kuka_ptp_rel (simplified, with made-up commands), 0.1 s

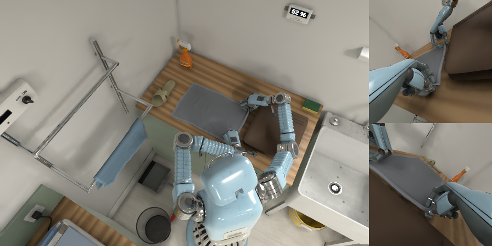R joints 39 50 6 65 84 -83 -58, 596 -348 917, 1 1 -100, 63 78 1, 10, tips 16 73 127, 26 100 127, 7 98 127, -9 63 72, -20 61 62. L joints 91 11 -85 112 34 -100 110, 416 -178 917, 1 0 -100, -99 16 -1, 6, tips 16 -80 126, 26 -103 127, 7 -103 127, -9 -63 72, -21 -60 62. Torso joints 369. Camera -141 201 2327, 47 -9 -88, -25 -97 -4

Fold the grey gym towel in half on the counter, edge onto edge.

R: GRIP(8.4)
R: SET_index({index_x 0.1, index_y -1.2, index_z 0.8})
R: SET_middle({middle_x 0.1, middle_y -2.4, middle_z -0.1})
L: GRIP(12.0)
